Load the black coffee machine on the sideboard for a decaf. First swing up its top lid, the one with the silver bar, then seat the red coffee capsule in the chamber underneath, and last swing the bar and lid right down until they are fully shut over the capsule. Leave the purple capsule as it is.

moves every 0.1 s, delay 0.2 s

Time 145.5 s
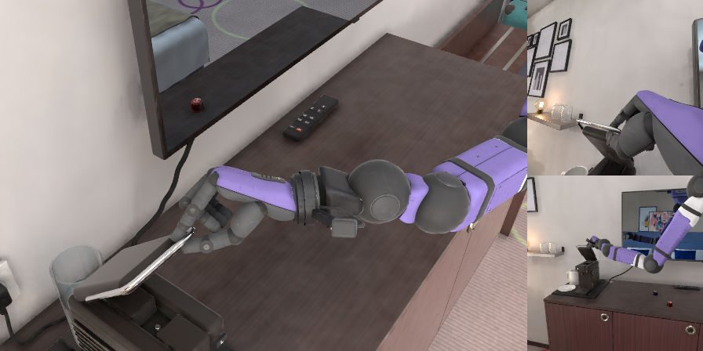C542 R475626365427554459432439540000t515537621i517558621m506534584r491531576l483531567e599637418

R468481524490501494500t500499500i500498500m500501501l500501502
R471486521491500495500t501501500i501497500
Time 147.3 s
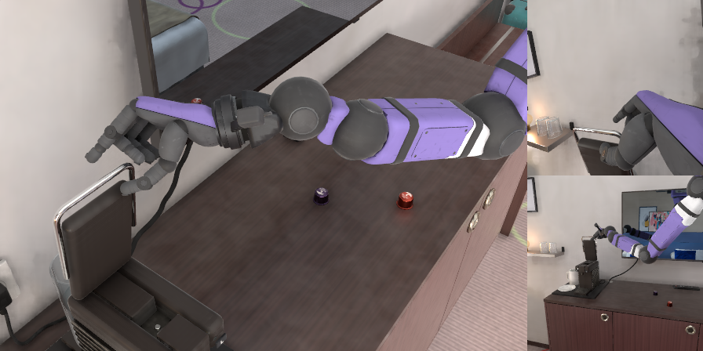C542 R455615380433552447426459554025t516517621i515577623m506536587r491531578l482532570e582629421

R529490510503497503500t500501501
R539497513505496504500
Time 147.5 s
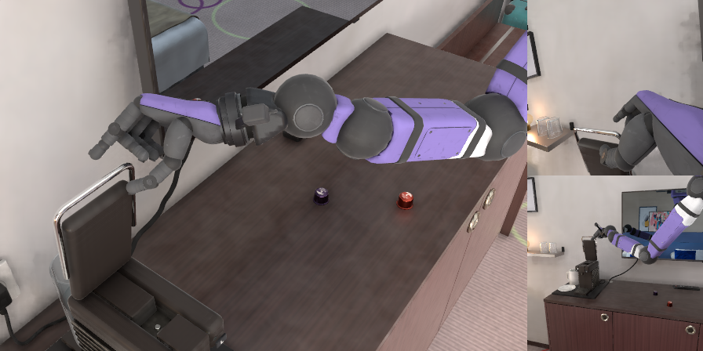C542 R457613381433552448426459554025t515516621i515577623m506536587r491531578l482532570e583630421

R548503515506494505500
R550509519507494505500
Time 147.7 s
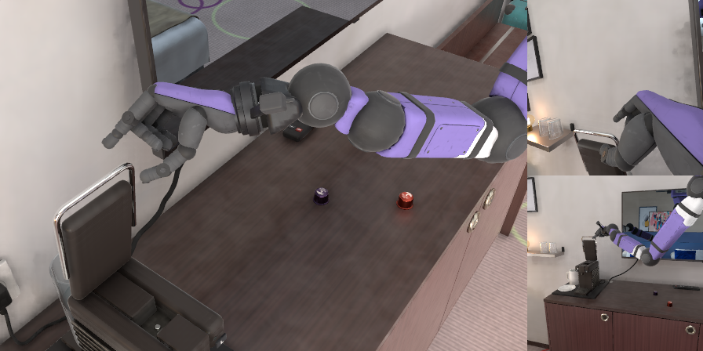C542 R463610382433552447426457552025t515517622i515577623m506536587r491531578l482532570e587633423

R547518524509495503500
R541523527510496501500
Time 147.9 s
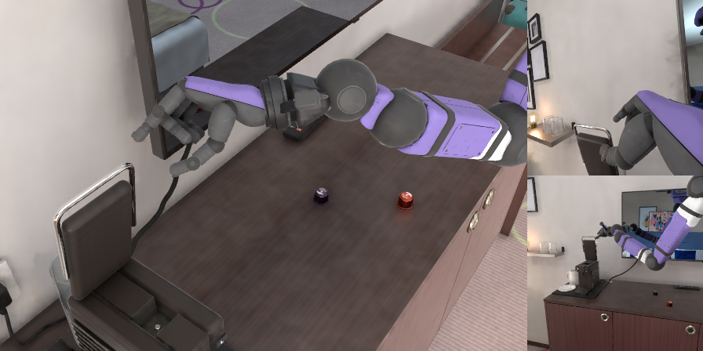C542 R472611385433552447426452547025t515517622i515577623m506536587r491531578l482532570e594638427

R537528530511497499500
R536530531511498498500
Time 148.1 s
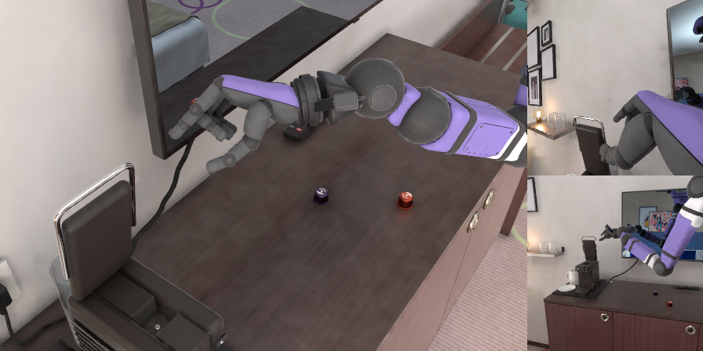C542 R480613389433553447426449543025t515517622i515577623m506536587r491531578l482532570e604643433

R536530531511498498500
R536530531512498497500
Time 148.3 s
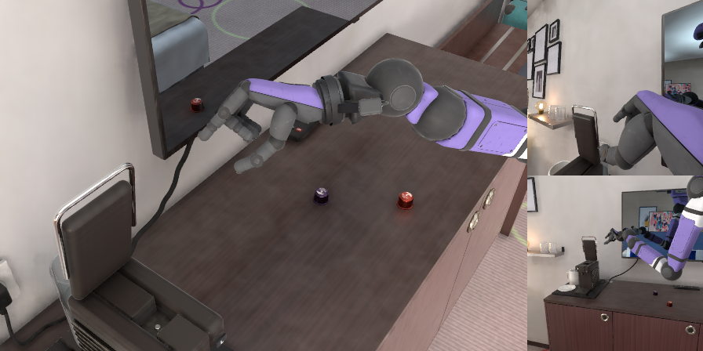C542 R488618394434557450425446537024t515517622i515577623m506536587r491531578l482532570e612646438

R535530531512499496500
R535529530511499495500
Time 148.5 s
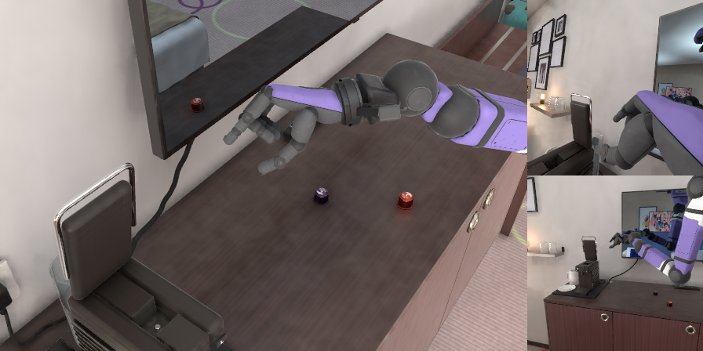C542 R497626402436562455423444530024t515517622i515577623m506536587r491531578l482532570e621648443

R535529530511499495500
R535529531511499494500
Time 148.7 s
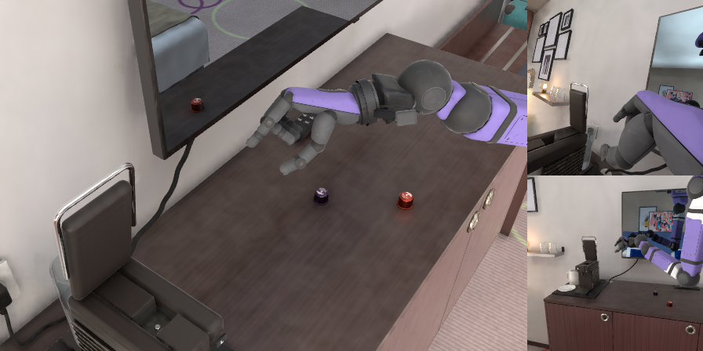C542 R504632409438568460421443525024t515517622i515577623m506536587r491531578l482532570e630649447

R535530530511500493500
R535530531511501492500
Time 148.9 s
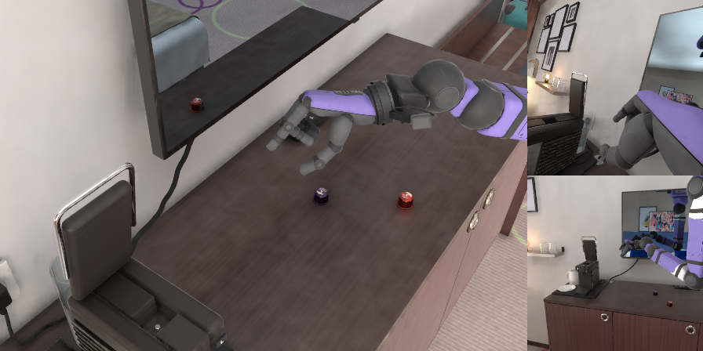C542 R512638415441573465419444520024t515517622i515577623m506536587r491531578l482532570e639649450

R535530530510501492500
R535530530510501492500
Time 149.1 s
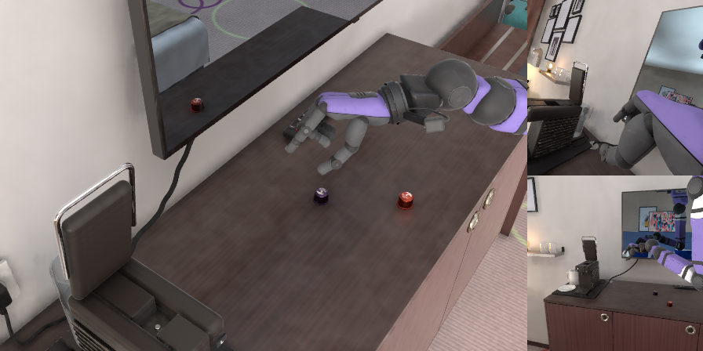C542 R519644422445578470417447516024t515517622i515577623m506536587r491531578l482532570e647648451

R535530530509502491500
R535529531508502490500
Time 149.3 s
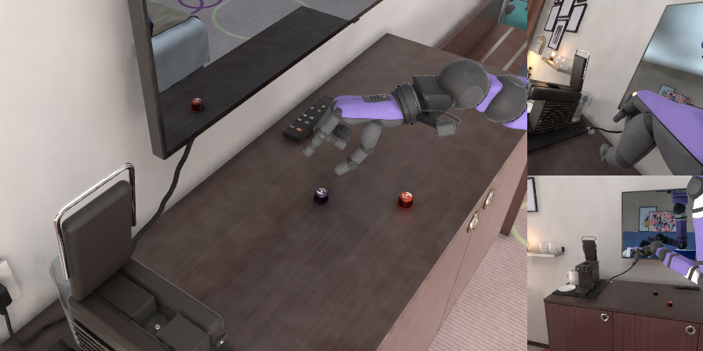C542 R526650428449583477414450512024t515517622i515577623m506536587r491531578l482532570e655646452

R534529531508503490500
R534530531507504490500
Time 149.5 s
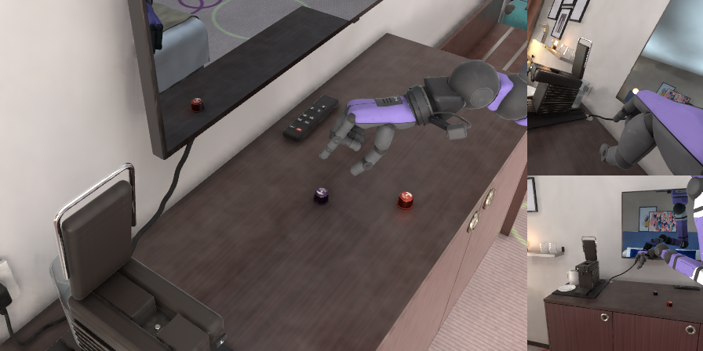C542 R532655433452586481412453510024t515517622i515577623m506536587r491531578l482532570e663644450

R535531531506505489500
R535530531505507489500
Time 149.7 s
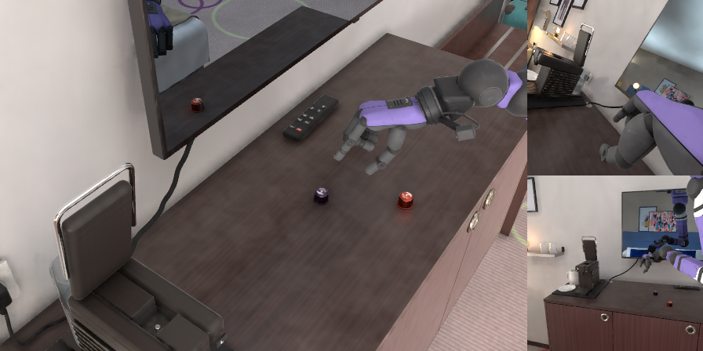C542 R541662441459591488409460510024t515517622i515577623m506536587r491531578l482532570e669642447

R534530531505508489500
R534530532504509489500
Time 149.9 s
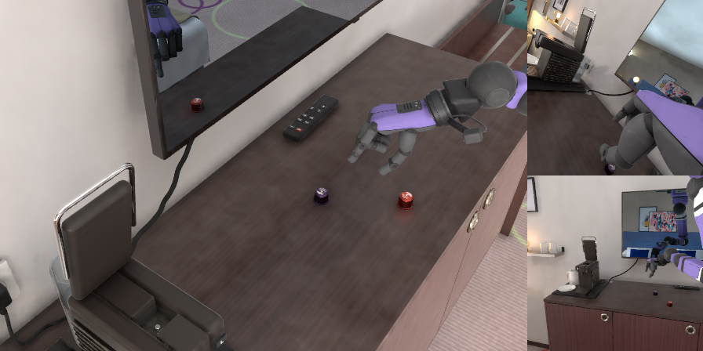C542 R548669447466594493406467511024t515517622i515577623m506536587r491531578l482532570e674639442

R534531532502509489500
R533531530501510489500
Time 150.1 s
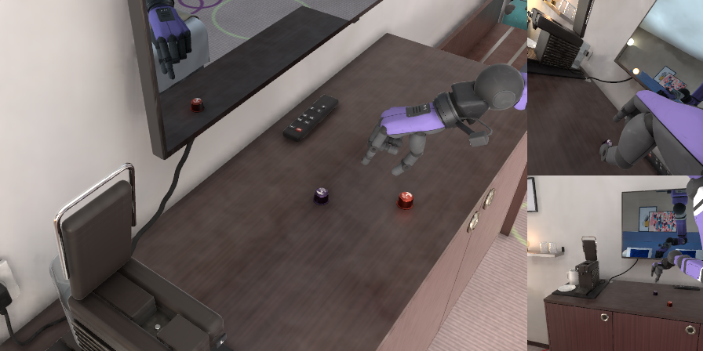C542 R555675453473596498405473515024t515517622i515577623m506536587r491531578l482532570e677637437

R530531528500511490500
R525526524500510491500
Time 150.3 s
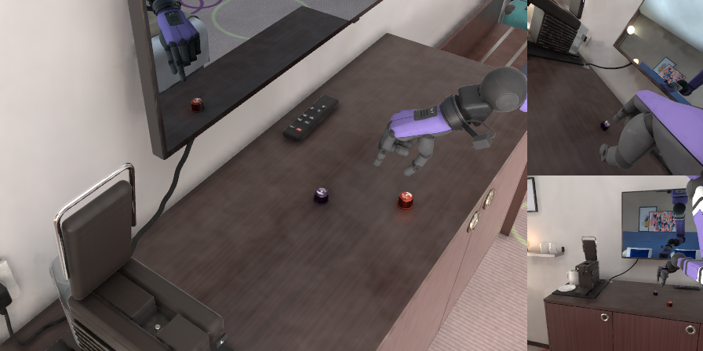C542 R561679458478598501404478519024t515517622i515577623m506536587r491531578l482532570e678635428

R518519517500507494500
R510511511500504496500
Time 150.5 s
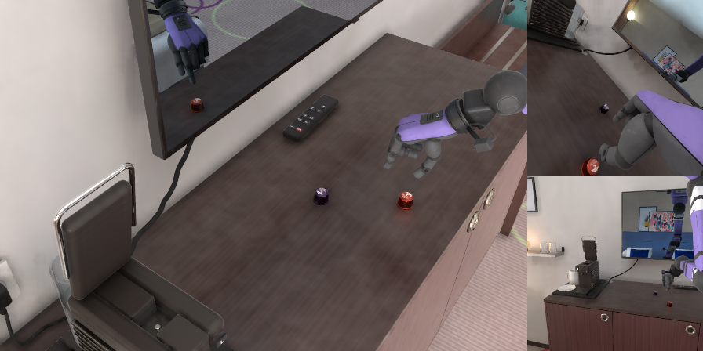C542 R569687465487599502405487528024t515517622i515577623m506536587r491531578l482532570e675634420

R505505505
hold
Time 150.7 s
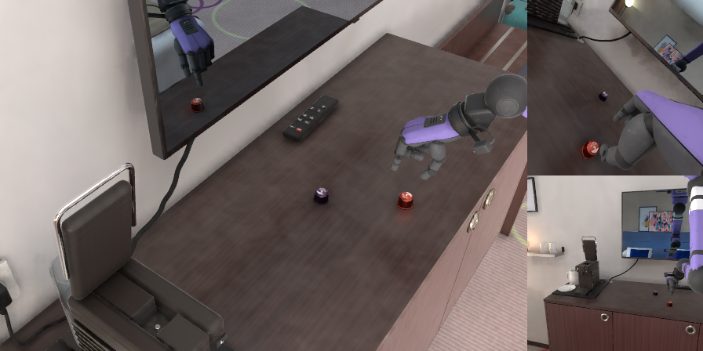C542 R573692469492600503406491533024t515517622i515577623m506536587r491531578l482532570e673634416

hold
hold
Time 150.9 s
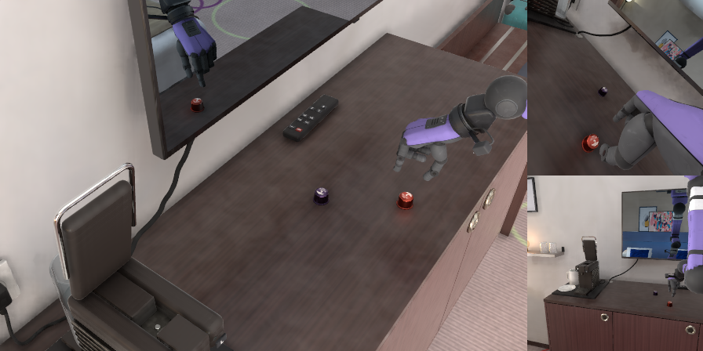C542 R574693470493600502406493534024t515517622i515577623m506536587r491531578l482532570e671634415

hold
hold
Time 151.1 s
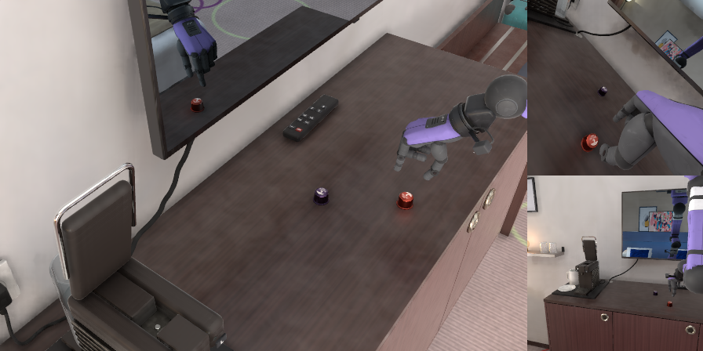C542 R574693470494600503406493534024t515517622i515577623m506536587r491531578l482532570e671634415

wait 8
R499509499
R499518498
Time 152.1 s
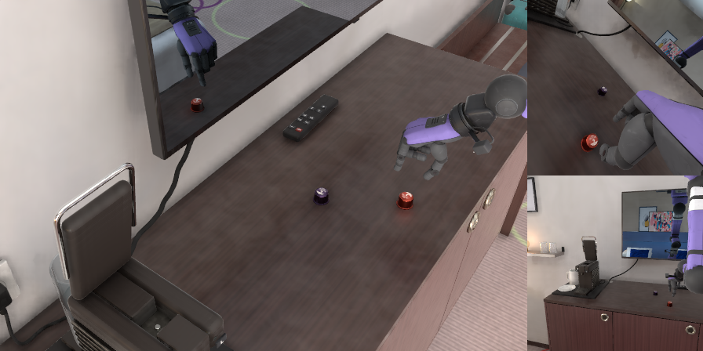C542 R574693470494600503406493534024t515517622i515577623m506536587r491531578l482532570e671634415

R499527498
R499530498
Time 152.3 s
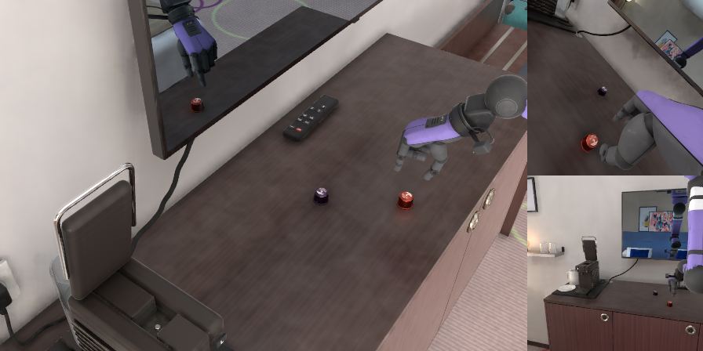C542 R574694470493600503406493535024t515517622i515577623m506536587r491531578l482532570e672634415

R499529499
R500523500
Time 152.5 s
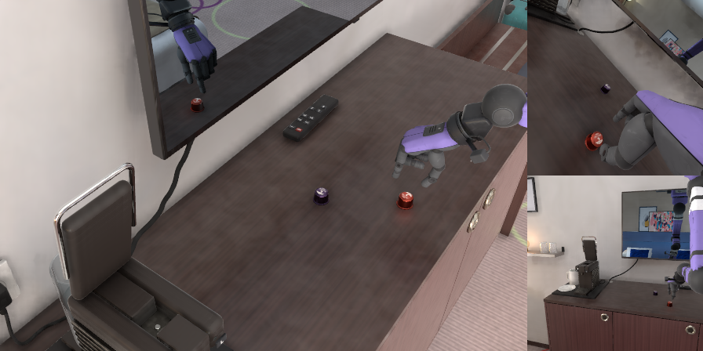C542 R574699470494600502406493534024t515517622i515577623m506536587r491531578l482532570e673635418

R500517500
R500513500
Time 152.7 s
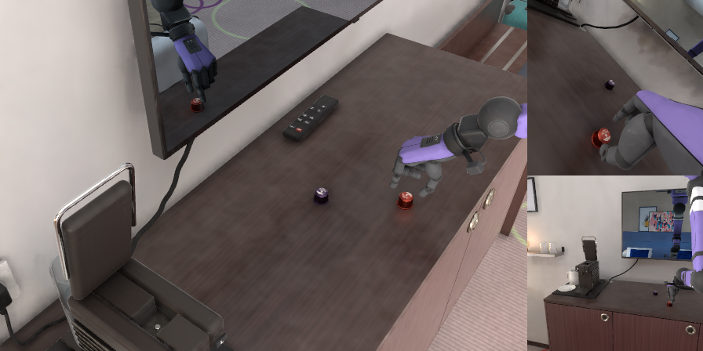C542 R574705469494600502406493534024t515517622i515577623m506536587r491531578l482532570e674635421

R500508500
R500503500
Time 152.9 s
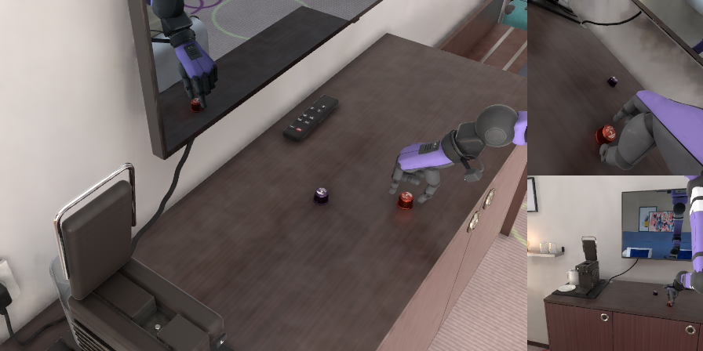C542 R574709469493600502406493535024t515517622i515577623m506536587r491531578l482532570e673636422

hold
hold
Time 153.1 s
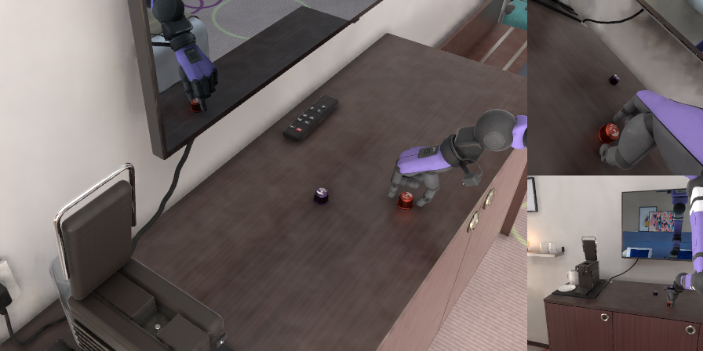C542 R574711469493600503406493534024t515517622i515577623m506536587r491531578l482532570e673636422

hold
hold
hold
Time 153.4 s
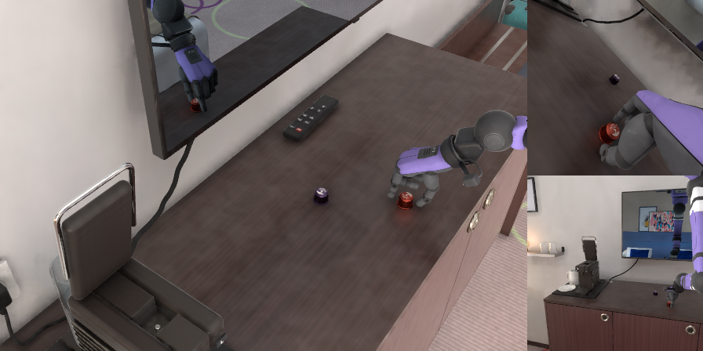C542 R574711469493600503406493534024t515517622i515577623m506536587r491531578l482532570e673636422

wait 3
Rt500505499i501487499
Rt500505500
hold
Rt500503500i500497500
